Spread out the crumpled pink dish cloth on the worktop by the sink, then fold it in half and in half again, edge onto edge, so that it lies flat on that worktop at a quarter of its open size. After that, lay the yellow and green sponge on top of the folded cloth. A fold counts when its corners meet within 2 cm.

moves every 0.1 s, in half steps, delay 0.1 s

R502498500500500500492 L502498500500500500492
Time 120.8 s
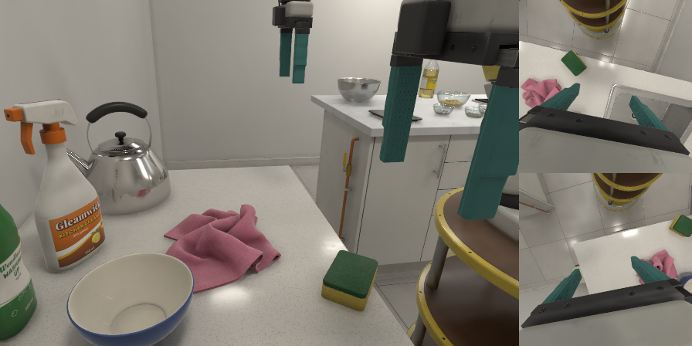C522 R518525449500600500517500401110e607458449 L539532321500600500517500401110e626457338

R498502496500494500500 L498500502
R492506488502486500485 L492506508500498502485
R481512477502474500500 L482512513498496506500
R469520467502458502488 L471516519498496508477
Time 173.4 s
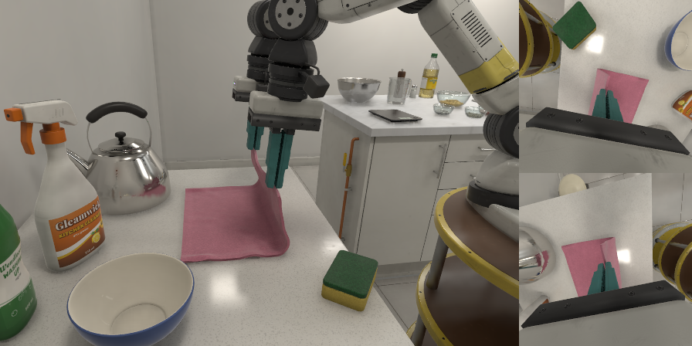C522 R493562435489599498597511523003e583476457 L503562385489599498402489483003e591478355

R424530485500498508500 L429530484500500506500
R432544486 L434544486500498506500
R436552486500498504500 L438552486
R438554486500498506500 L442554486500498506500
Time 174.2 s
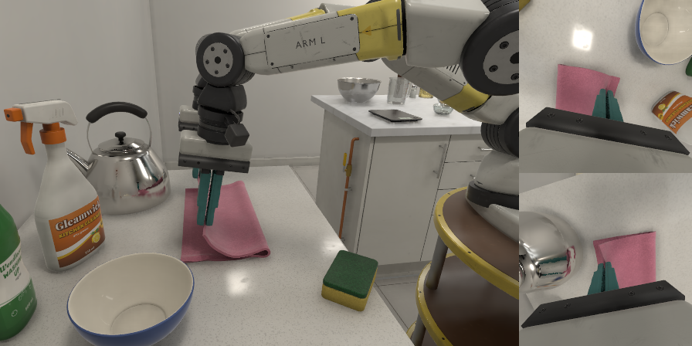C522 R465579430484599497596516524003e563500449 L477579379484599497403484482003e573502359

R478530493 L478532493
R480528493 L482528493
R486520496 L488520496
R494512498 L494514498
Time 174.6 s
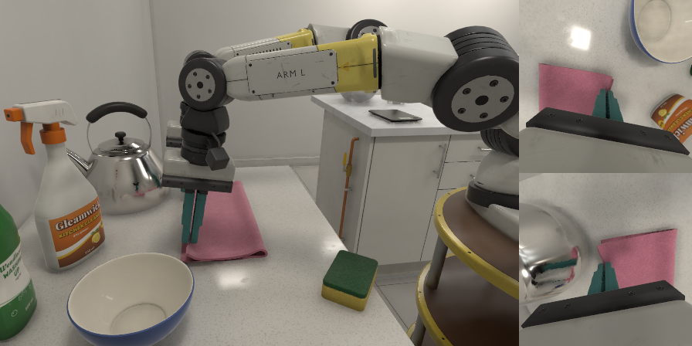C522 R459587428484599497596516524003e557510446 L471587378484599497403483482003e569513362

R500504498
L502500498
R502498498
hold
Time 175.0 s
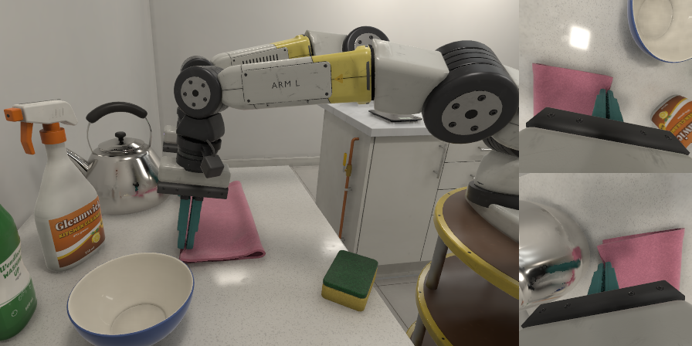C522 R458589428484599497596517524003e556512445 L469589378484599497403483482003e568517363

hold
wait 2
L506498498
R506498500 L508498498
hold
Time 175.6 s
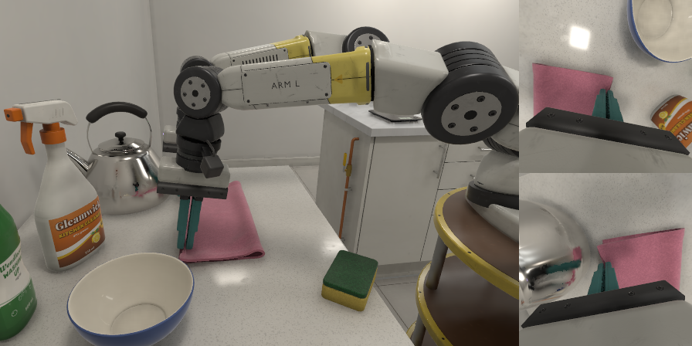C522 R458589428483599497596517524003e556512445 L469589378484599497403483482003e568517363

hold
hold
R504498498500498502507 L504498498500500502507
R502498498
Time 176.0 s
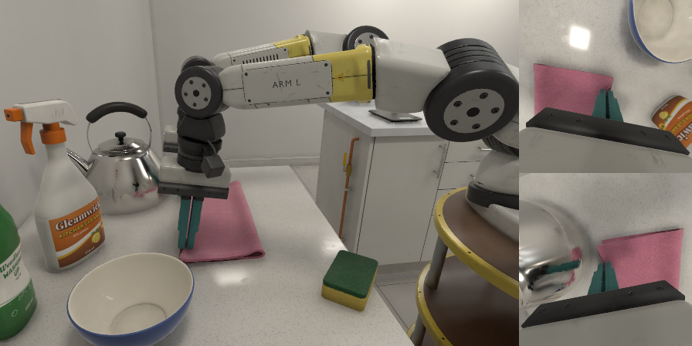C522 R458589428483599497596517524003e556512445 L469589378483599497403483482003e568516362

hold
hold
hold
hold
R504498498500500500508 L502498498500500500508
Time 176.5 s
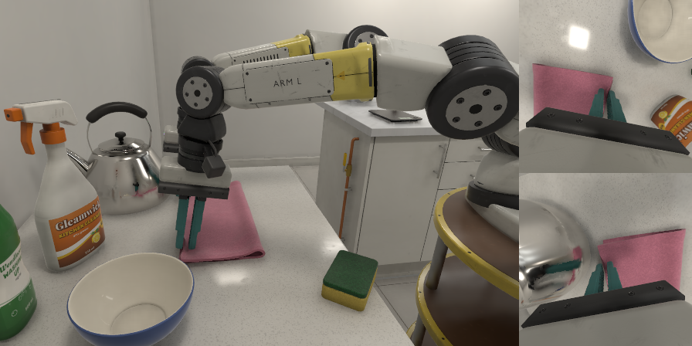C522 R458589428483598497595518525010e557511445 L469589378483598497403482482010e568515362

R500498498 L500498498
R498498498500500500504 L500498500500500500504
R498496498 L500496498
R500492498 L500492498500500502500
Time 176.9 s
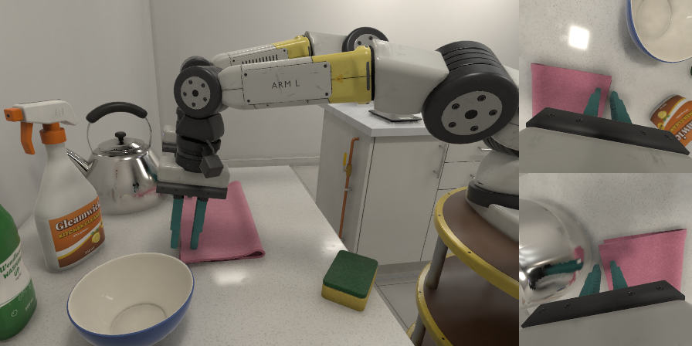C522 R457589428483598496595517525022e556512445 L469589377483598497403483482022e567517363

R502486498 L504488498
R508470498 L510472498
R518452501500502500500 L518454501
R524446507500508498503 L528440493500500498500
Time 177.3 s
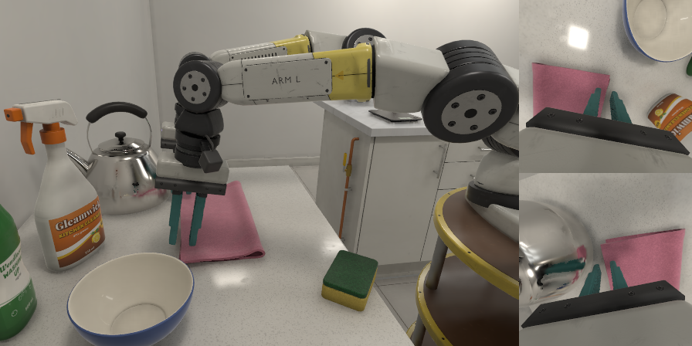C522 R457584428483598496595517525022e557510444 L469585377482598497403482482022e569513362

R528448513498518498500 L539436479
R529462517494530496505 L545442464
R531476525492544492500 L552450446
R529488529490552490503 L554456436
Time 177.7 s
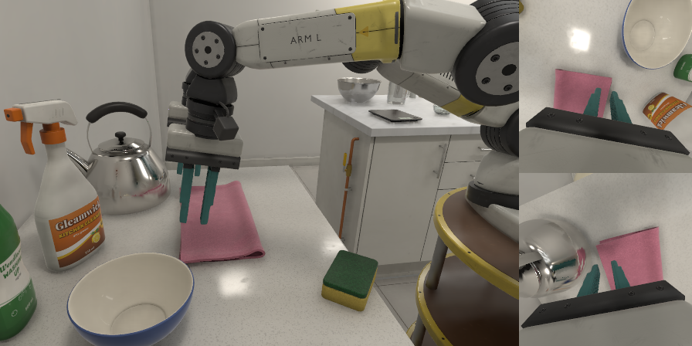C522 R462575431484599497598516511027e560503447 L475573374483598497403483482022e574501357

R529492529490554490500 L556458432
R529492529490554490500 L556460432500500500504e546448444
R529492529490554490500 L556460432
R527494527490554490500 L558464430502496498524
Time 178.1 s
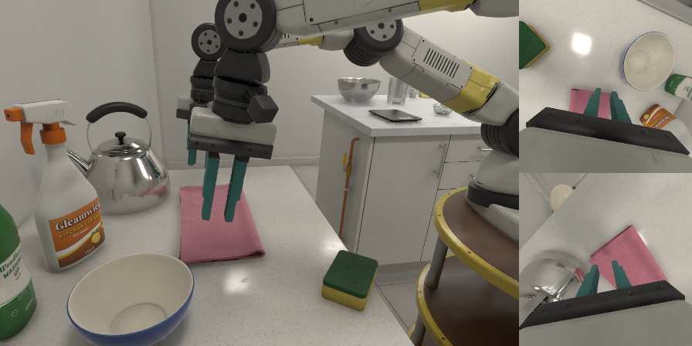C522 R468573438491599494594506465030e563500451 L489563357482598497403482482022e589482342

R523498523492554490500 L560468428502492494500
R517504517494554490500 L563478426502488492538
R514508512496556490500 L565486424502482490500
R514510506496556490500 L567490422504478488520
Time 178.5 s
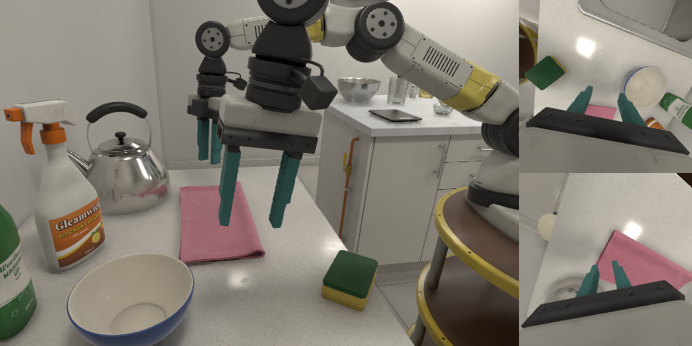C522 R472573443495600492575498434030e563499452 L500558344485599497404485476066e597475336

R512510506496554490500 L567492422504476488500
R512510506496552490500 L567492424504476488509
R512510506496550490500 L562492428504478488500
R510508506496542492500 L552494440502482490500
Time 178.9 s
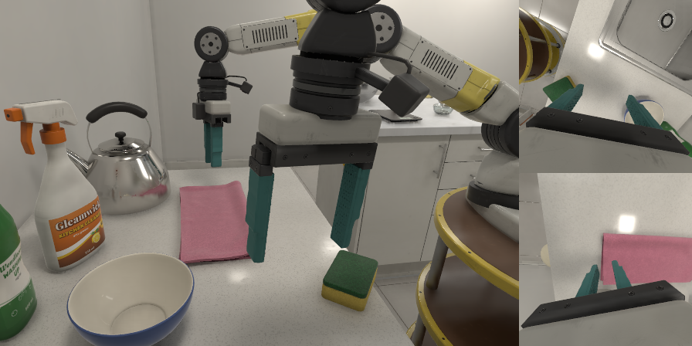C522 R474576445500599490541491409030e563501452 L514556327494600499409494459095e606471330

R506504504498530494500 L537496459502488492500
R504502502500516496500 L521496479502494494500
R504500498500506498500 L510498490
hold
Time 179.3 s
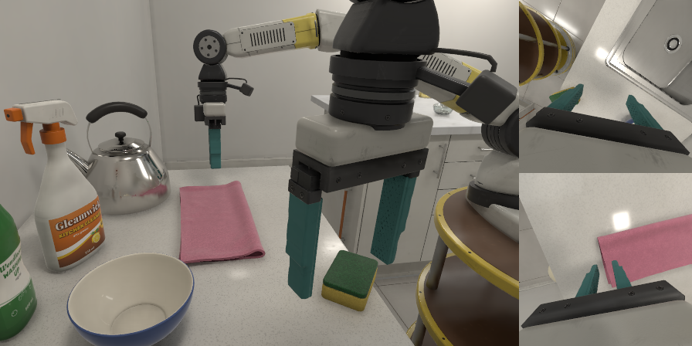C522 R475577445502599488518488402030e562502452 L522555318500600501413500451095e609470326

hold
hold
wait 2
R502500502 L500500502
hold
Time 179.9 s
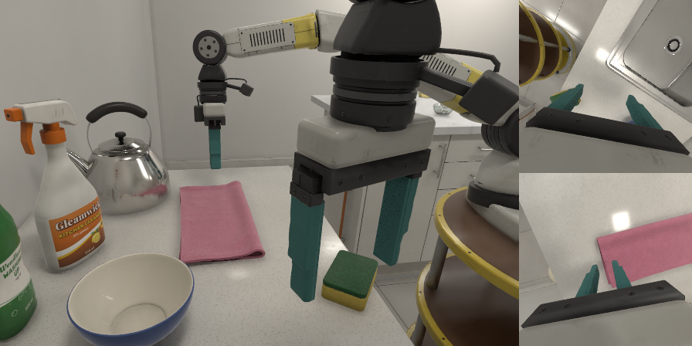C522 R475577445502599488517488402030e562502452 L522555317500600501413501450095e609470326

hold
hold
R502510496
R498526494e490522504
R496542492
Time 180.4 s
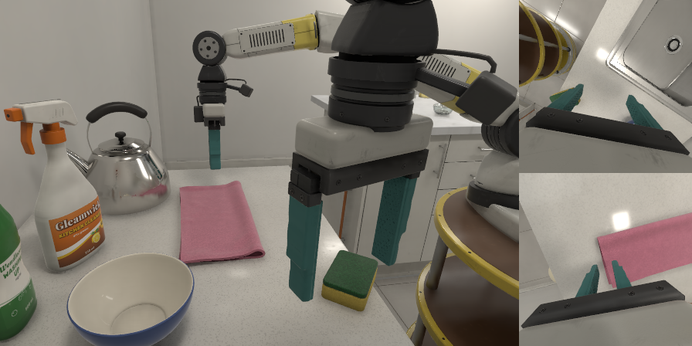C522 R475579445502599488517488402030e561503452 L522555318500600500413501451095e609470326

R494548494 L502498500
R498544494
R500534496500500502497
R502522498
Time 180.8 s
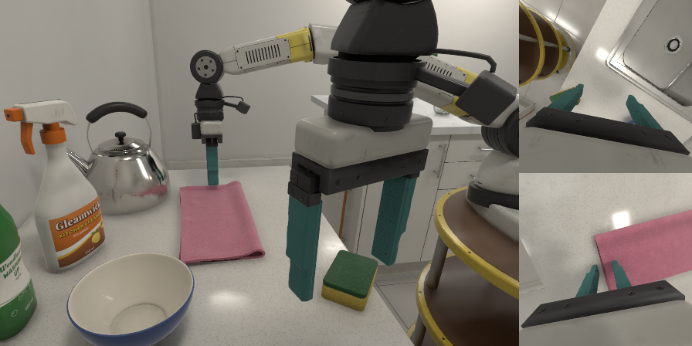C522 R473588444503599488517488402030e559508452 L522555318500600501413501451095e609470326

R504512500498500500500
R504504500496500500492
R504502498494500500491
R504502498492500498500
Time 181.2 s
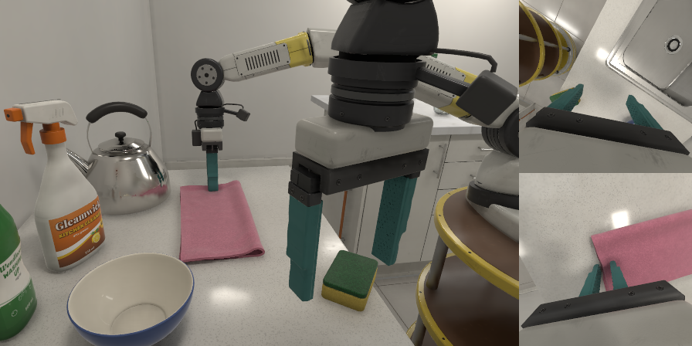C522 R473592444502599487517486402023e559509453 L522555318500600501413501451095e609470326

R504502498494500498494
R502500498494500500500
R504502498494500500494
R504502498496500500494
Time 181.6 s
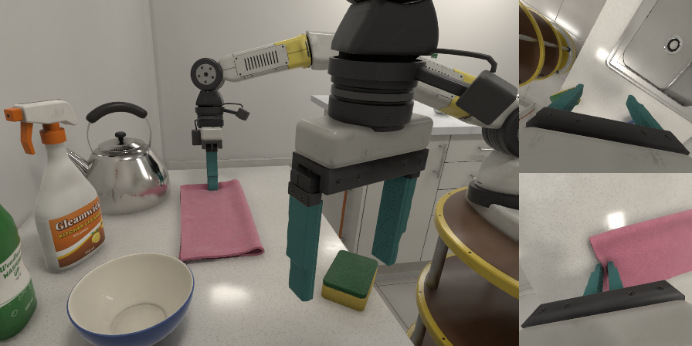C522 R473592443503598482517481403013e558511455 L522555318500600501413501451095e609470326

R504502498
R504502496
hold
R504500496
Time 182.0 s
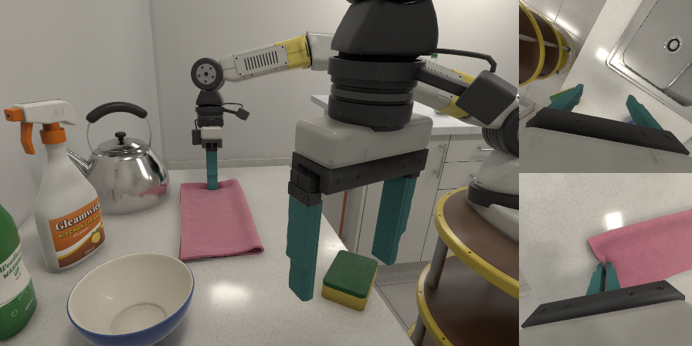C522 R473592443503598480517480404007e558511455 L522555318500600501413501451095e609470326

hold
hold
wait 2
R506494496
R506482492
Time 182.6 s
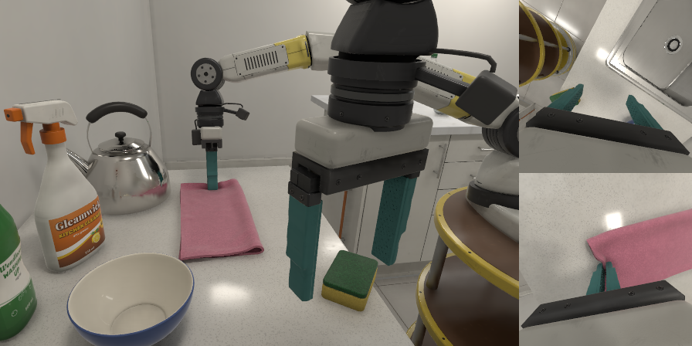C522 R473591443503598480517480404007e559511455 L522555318500600501413501451095e609470326

R507466484500498500500
R507450474502496500500
R509440462508496502500
R514434450514498502500
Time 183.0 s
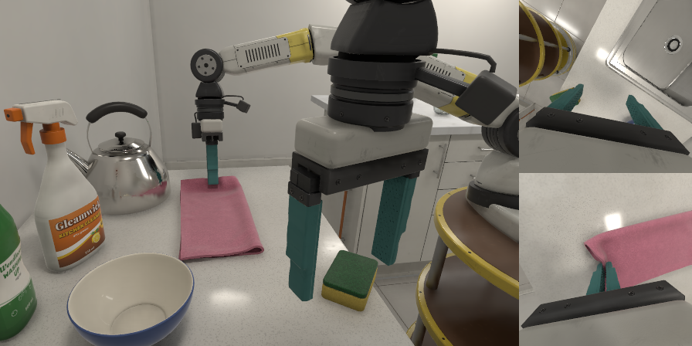C522 R474583438503598481519481404006e560505451 L522555318500600500413501451095e609470326

R514430442516500503500
R514430438518500503500
R516436435520500503500
R516444431524500505500
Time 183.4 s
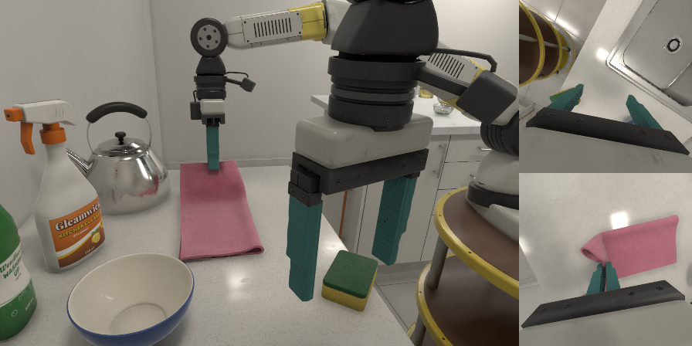C522 R476570427501600492519492402006e563497443 L522555318500600500413501451095e609470326

R517458425528500505500
R519474421530500505500
R517496423530500505500
R516514429530500505500
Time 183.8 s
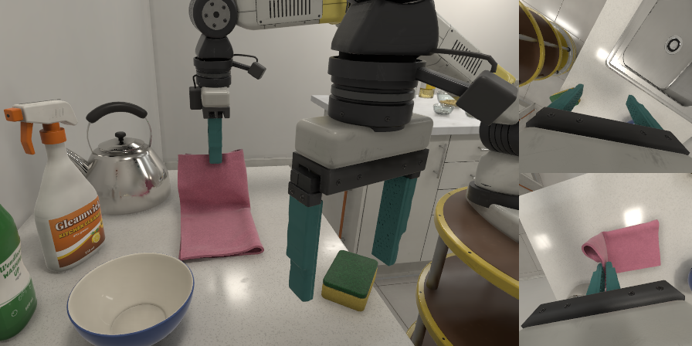C522 R479561411498599512519512403006e566492427 L522555317500600501413501451095e609470326

R516534435530500505500
R516544439528498507500
R514550442526498507500
R512548448524500505500
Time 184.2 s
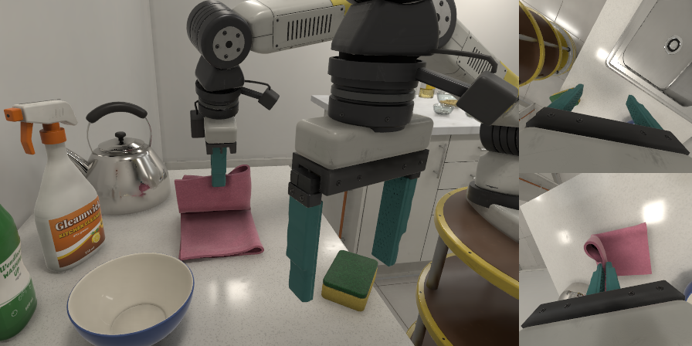C522 R482568396493594533519534408006e568496409 L522555317500600501413501451095e609470326

R512546454520500503500
R511540460518500505500
R509534468516500505500
R507532474512500502504
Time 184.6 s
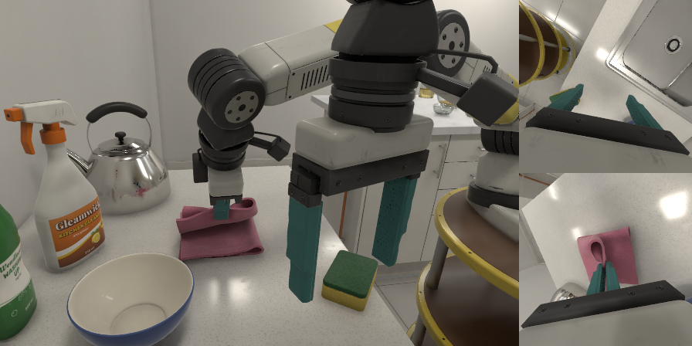C522 R485578385491587548517549414006e568505396 L522555317500600501413501451095e609470326

R507530480510500502500
R507524482510500502516
R506514486
R506506488504500500516
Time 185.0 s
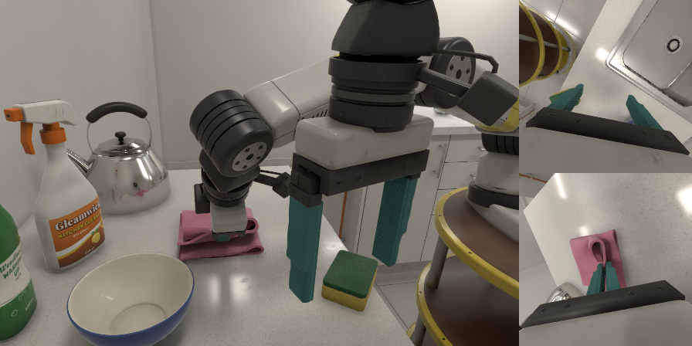C522 R486585379489582556516557419022e568516387 L522555317500600501413501451095e609470326

R506500492
R504498492
R504496492
R506494488498500500500
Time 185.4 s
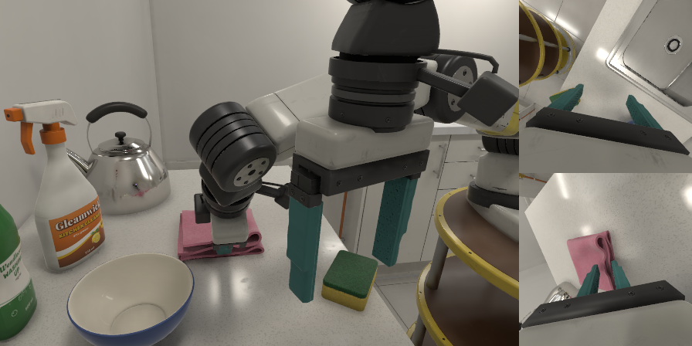C522 R486585376489582557516558420028e568519385 L522555317500600501413501451095e609470326

R506482486494500500500
R508470488488500500507
R512458500478500497500
R518452515468500495517
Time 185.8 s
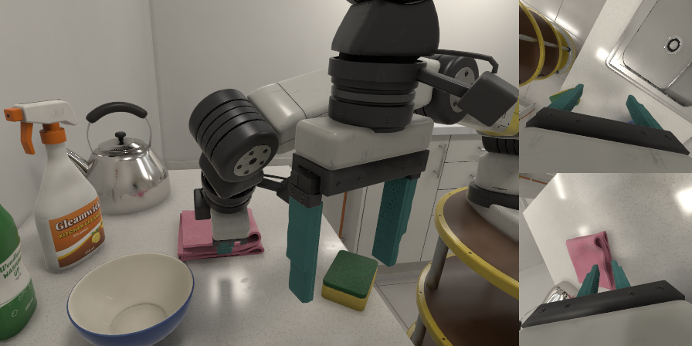C522 R487582373489584553516554417028e568517386 L522555317500600501413501451095e609470326

R529460535460500493500
R542478547456500491500e516388621
R550500554454500490500
R548518548456500491500
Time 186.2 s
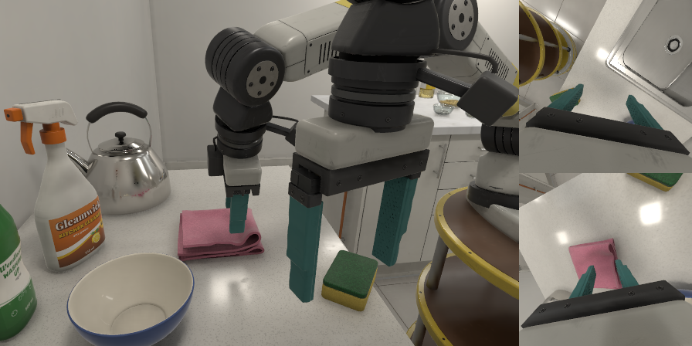C522 R492575380494596528519529406045e571492405 L522555317500600501413501451095e609470326

R537536535466500493500
R523548521476500495500
R514550510486500498500
R508546504494500498500
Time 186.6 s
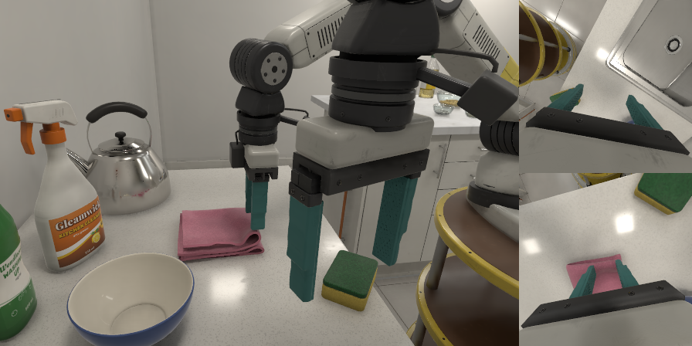C522 R500582387499600503520503402045e574482424 L522555317500600501413501450095e609470326

R504534502
R502520502
R502508502
hold
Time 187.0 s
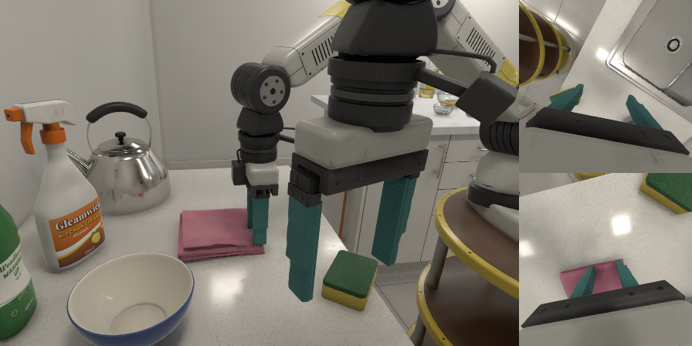C522 R501589388500600501520501402045e572485425 L522555318500600501413501451095e609470326

hold
R502488502
R502472504
R500448510
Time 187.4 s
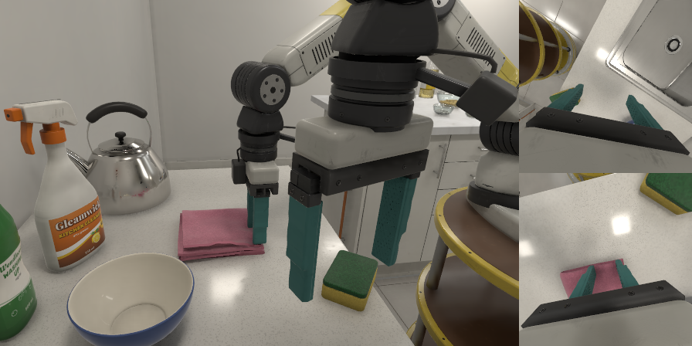C522 R501587388500600500520500402045e573484426 L522555317500600501413501451095e609470326

R499428518
R495422540
R490424562498500500506 L504500506498502502500
R486438574 L509502518498510502500
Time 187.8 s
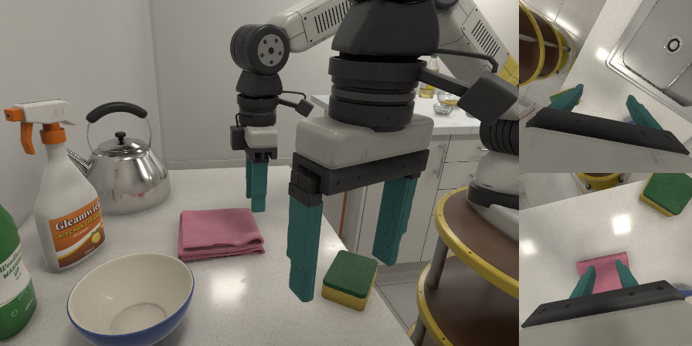C522 R499573394500600500520500402045e576480428 L522555317500600500413500451095e609470326

R484450571500500500510 L515502533500522500500
R482468565 L520506549500534500500
R482480559500500500505 L526510561500544500500
R482486555 L530510567500548500500
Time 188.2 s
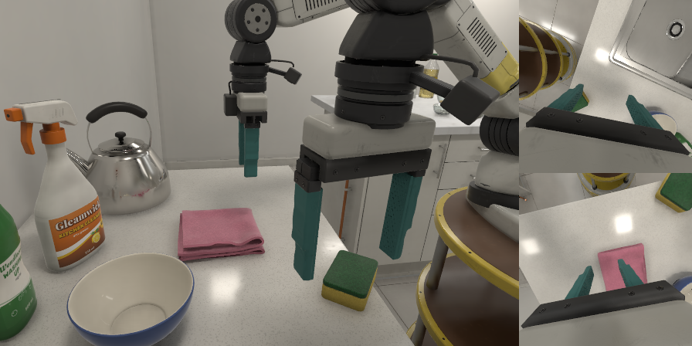C522 R495564409500600500520500402060e578477435 L525557326500600500405500469095e611467328

R482486555502500500505 L530512567500548500500
R482486555 L530512569500550500500
R480486553500500500504 L530512569500550500500
R482486553 L532510569500550498500
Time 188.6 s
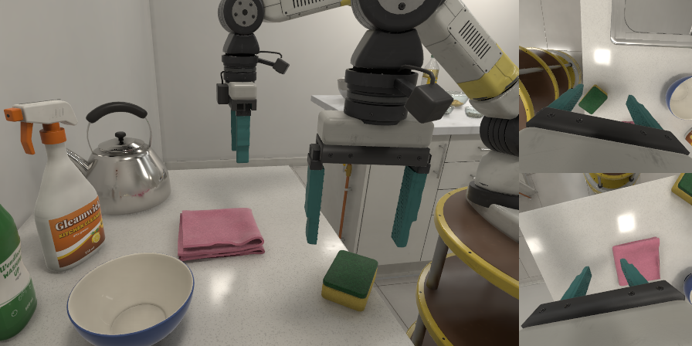C522 R490560422500600500520500402069e576480441 L532560343500600499401500511095e616464332

R482486555 L530510567502548498500
R482486559 L526518559502542500500
R482486563 L522526549500536500500
R484486571 L517536533500524500500
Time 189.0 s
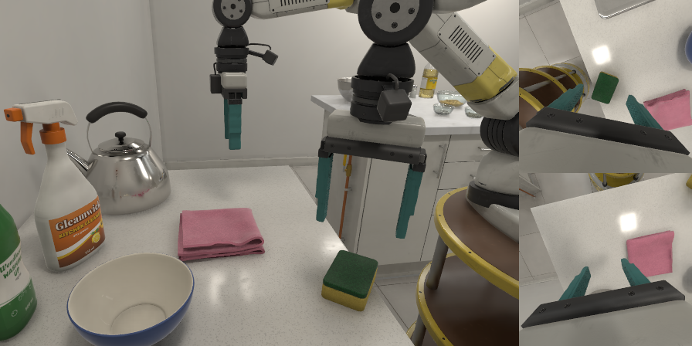C522 R486558434500600500520500402069e574483444 L537563354500600500408500540095e617463333

R486486574 L509542516502512500500
R490488560 L506538504
R497492538 L502526500
R501496520
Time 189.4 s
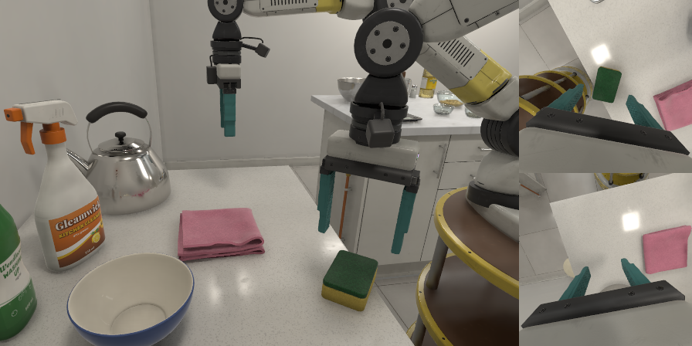C522 R482555448500600500520500402069e571487450 L538572358500600500412500548095e614464333

L502502498
R502498500
hold
L502500500500500500497
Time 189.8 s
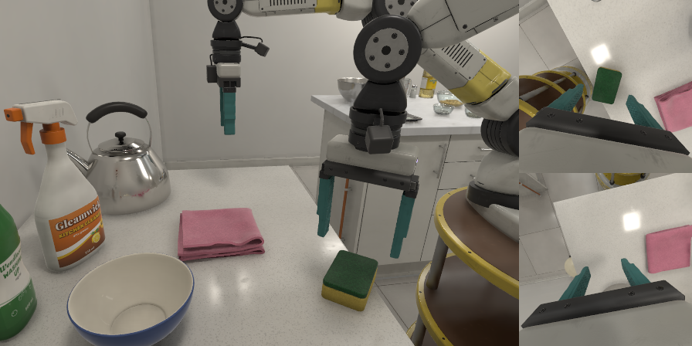C522 R482555449500600500520500402069e571487450 L538573358500600500412500548095e614464333

L502508500500500500496
L502522500
L502540500
L502554500
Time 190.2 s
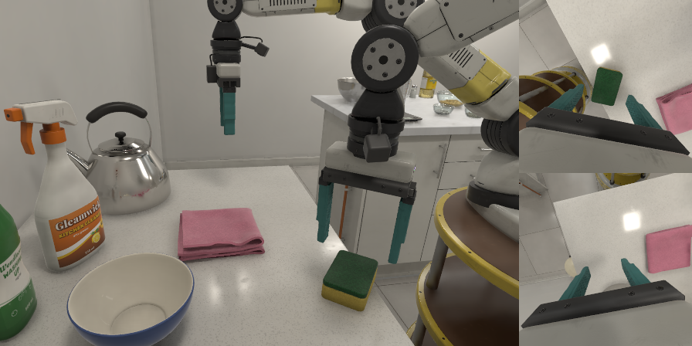C522 R482555449500600500520500402069e571488450 L538576358500600500412500548091e612465333

L502556498500500502497
L502550498
L504538500500500500497
L502524500
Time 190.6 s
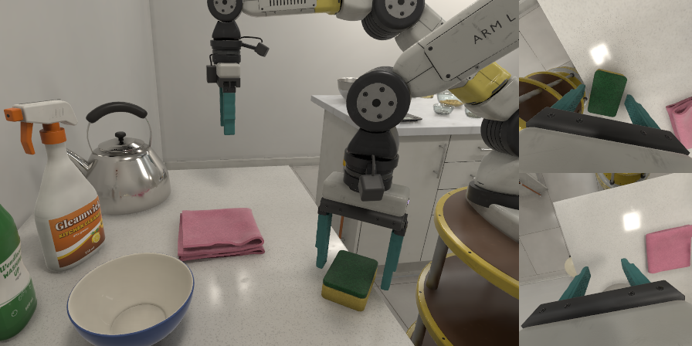C522 R482555449500600500520500402069e571487450 L538588358500600500412500548085e607469332

L502512500500500500497
L502504500
L502500500500500502497
hold
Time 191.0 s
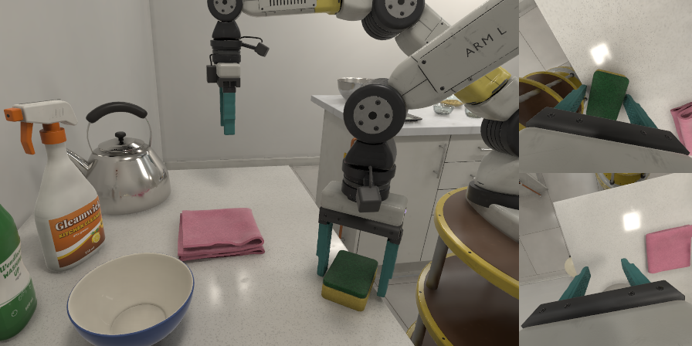C522 R482555449500600500520500402069e571487450 L538591358500600500412500548079e605470332

L502498498500500500497
hold
L502498500500500500497
L502498500
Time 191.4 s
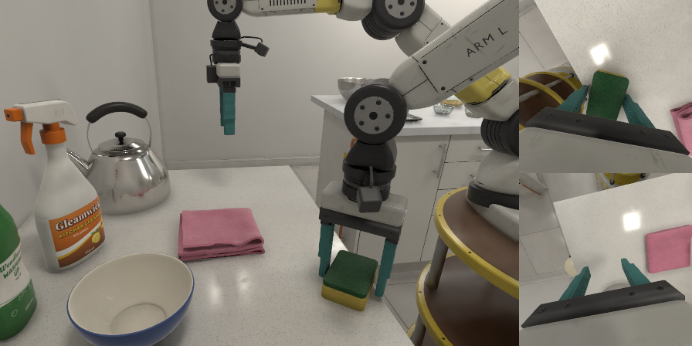C522 R482555449500600500520500402069e571487450 L538591358500600500412500548073e605470332

L502498500500500500497
hold
L502500500500500500497
hold
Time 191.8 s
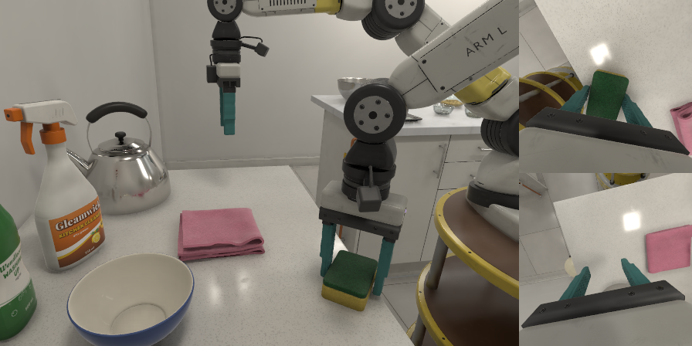C522 R482555449500600500520500402069e571487450 L538591358500600500412500548067e605470332

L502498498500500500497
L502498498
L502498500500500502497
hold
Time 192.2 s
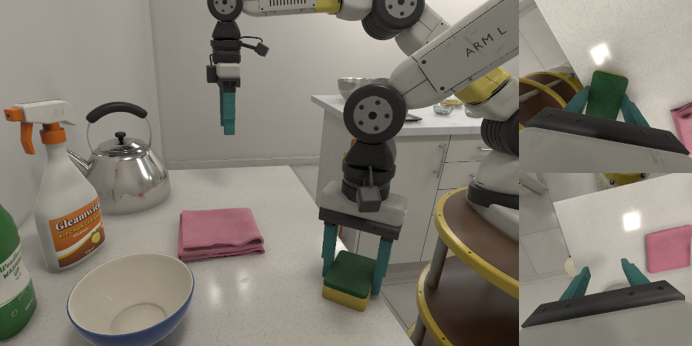C522 R482555449500600500520500402069e571487450 L538591358500600500412500548062e605470332

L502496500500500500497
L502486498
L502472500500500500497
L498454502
